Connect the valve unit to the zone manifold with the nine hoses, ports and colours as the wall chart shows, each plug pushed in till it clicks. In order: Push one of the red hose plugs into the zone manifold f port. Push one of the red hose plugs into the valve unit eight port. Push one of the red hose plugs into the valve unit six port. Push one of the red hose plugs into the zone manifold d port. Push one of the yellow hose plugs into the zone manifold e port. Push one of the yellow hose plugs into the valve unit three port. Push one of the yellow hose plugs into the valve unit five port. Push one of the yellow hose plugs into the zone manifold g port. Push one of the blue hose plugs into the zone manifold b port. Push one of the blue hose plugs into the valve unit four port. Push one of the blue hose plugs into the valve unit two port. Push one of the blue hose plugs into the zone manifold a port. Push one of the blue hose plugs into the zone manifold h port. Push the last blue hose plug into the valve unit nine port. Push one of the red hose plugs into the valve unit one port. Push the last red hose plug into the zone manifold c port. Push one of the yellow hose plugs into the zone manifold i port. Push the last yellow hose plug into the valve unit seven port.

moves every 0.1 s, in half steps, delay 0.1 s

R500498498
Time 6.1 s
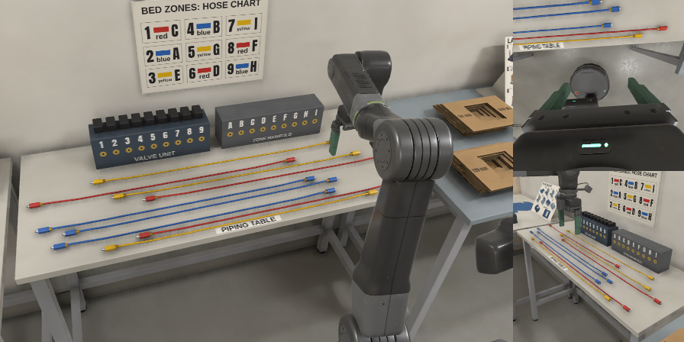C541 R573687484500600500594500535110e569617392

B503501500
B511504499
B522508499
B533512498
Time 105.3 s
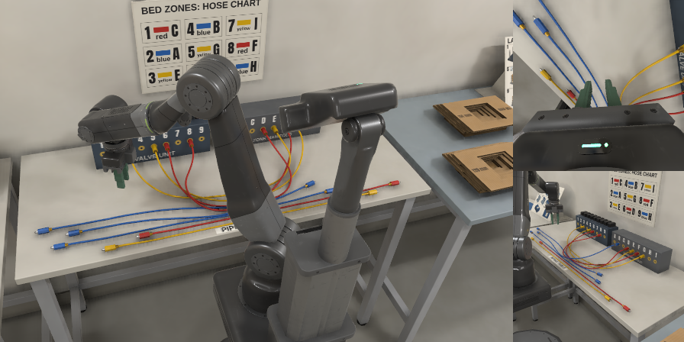C541 R415730486501600501507499600025e482623444

R403506418498464500500
R409514421500464502500
R427532435500468502500
R448548455499474502500
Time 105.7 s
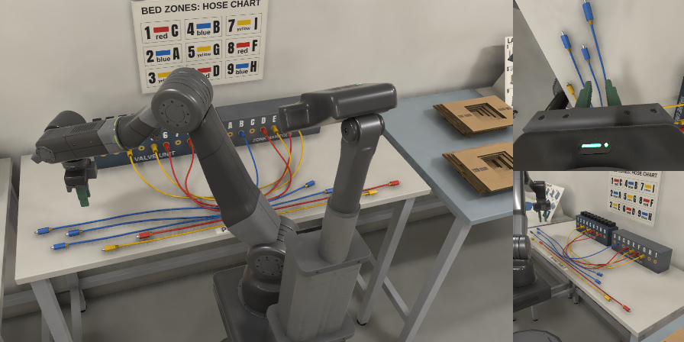C541 R394732468501600501480500598025e470629438

R472552478498484500500
R492546492
R500528498500498502500
hold
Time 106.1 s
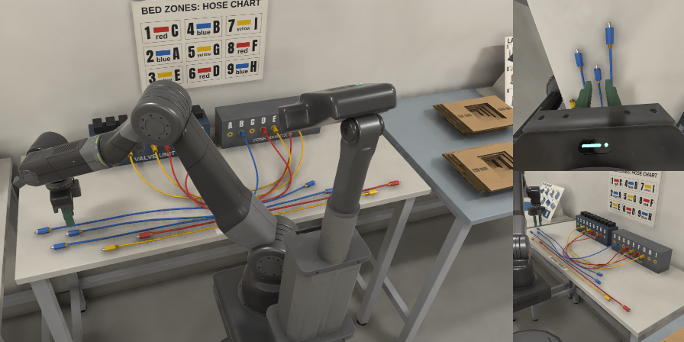C541 R387742462501600500467500594025e461634436

hold
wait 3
R502498501
R503498503
hold
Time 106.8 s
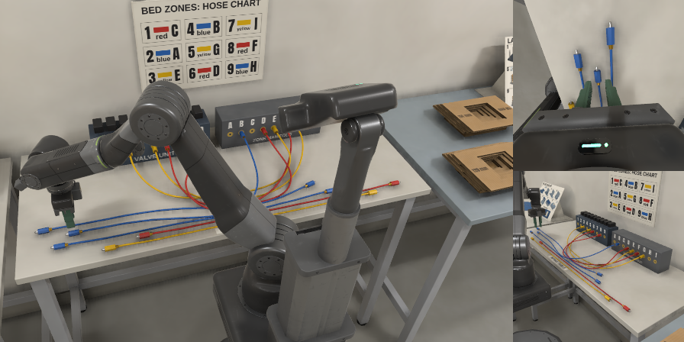C541 R387743462500600501467500594025e460634436

hold
hold
R503516497
R503532497500498500500
R501542498
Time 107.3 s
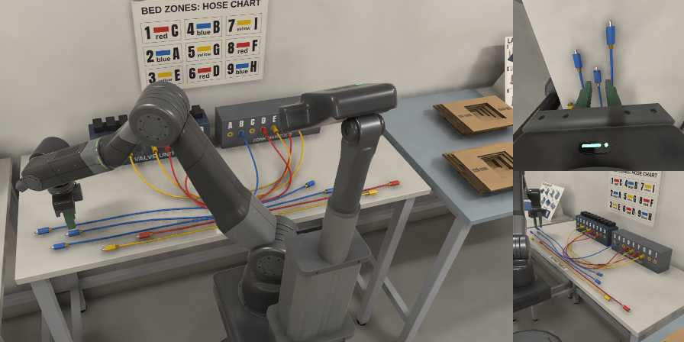C541 R387746462500600500467500594025e460635436

R502542500498498500500
R504536499
R502526500
R502512500
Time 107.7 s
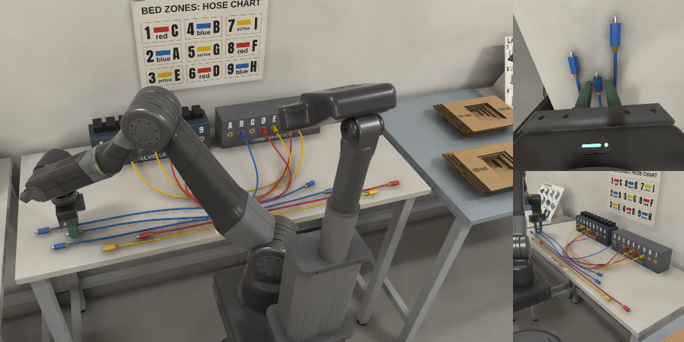C541 R387754462500600500465500594025e456638437

hold
hold
R502498500500500500475
hold
hold
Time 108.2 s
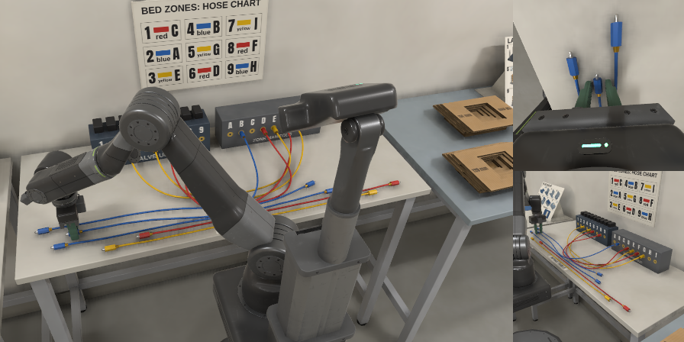C541 R387755462500600500465500594025e455639437

hold
hold
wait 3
R503480503
R506462507500502500500
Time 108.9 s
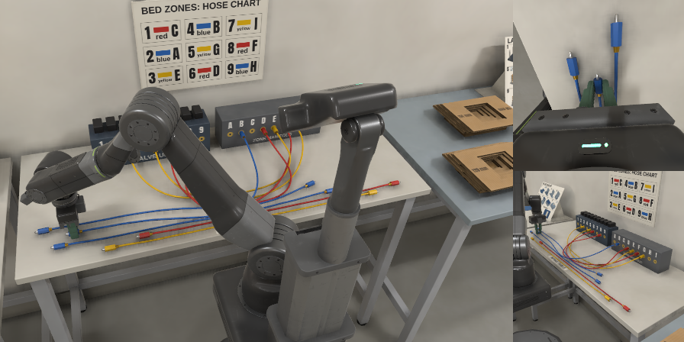C541 R387755462500600500465501594015e455639437

R508450508500510500500
R509446510502520500500
R515438521502530500500
R524432533500540500500
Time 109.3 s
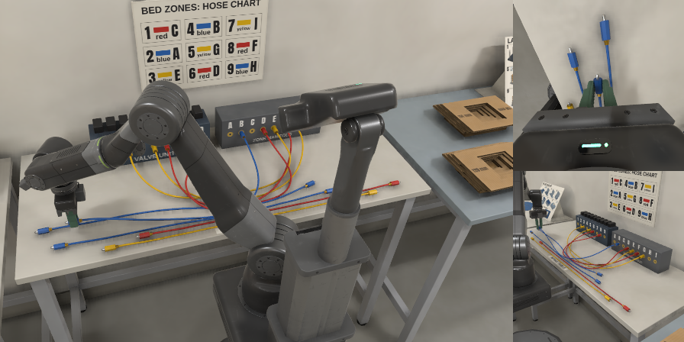C541 R388744464500600500476500597015e460635437

R535444551500546500500
R544464566500550500500
R548482575500550500500
R552492580500550500500
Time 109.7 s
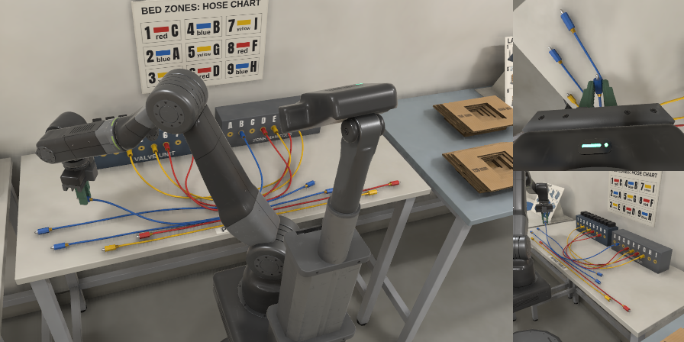C541 R396734476500600500511500599015e468630441

R552498582500550500500
R552500580500550500500
R552500580502552500500
R554500580502552500500
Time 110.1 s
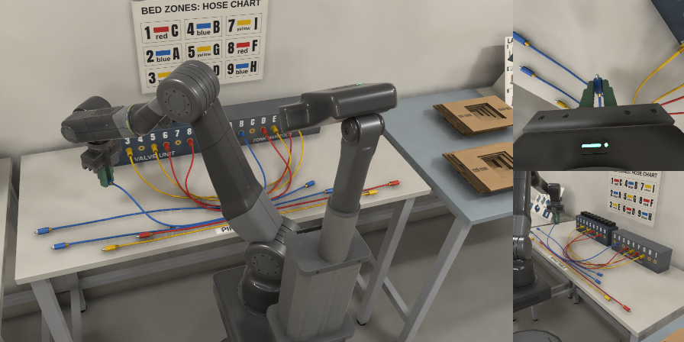C541 R407734494500600500548501588015e473628449

R554500580500550500500
R554498580500550500500
R552500580501550498500
R549504579501550498500
